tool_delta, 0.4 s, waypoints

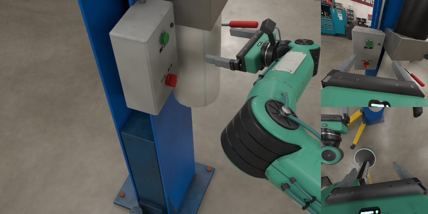R 371 554 801, 0 100 0, 42 0 91, 110. L 93 681 793, -79 22 58, 59 0 80, 110. Camera 2041, -7 75 66, 100 10 0

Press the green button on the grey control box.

done
